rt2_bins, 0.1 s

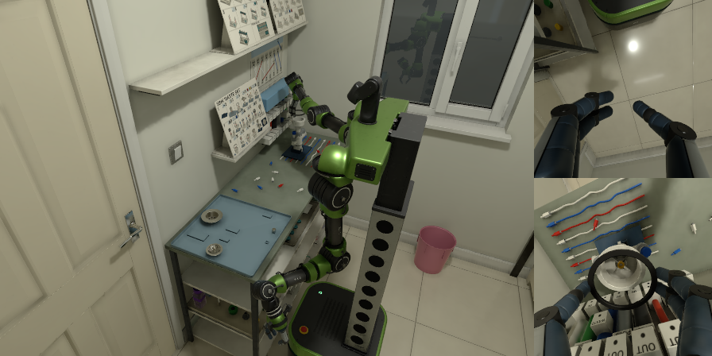R 591 -757 1075, -1 1 -100, 26 97 0, 85, tips 0 -52 145, 12 50 146, -12 49 147. L 160 477 676, 0 0 -100, -94 35 0, 26, tips 0 22 146, 12 -21 146, -12 -21 146. Base. Camera -163 1215 1980, 37 -74 -56, -90 -44 0

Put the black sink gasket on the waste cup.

0 128 127 123 128 128 128 114 128 128 128 128 128 128 128 128 128 128 128 128 128 128 128 202 128 128 128 128 128 128 128 128 128 128 128 128
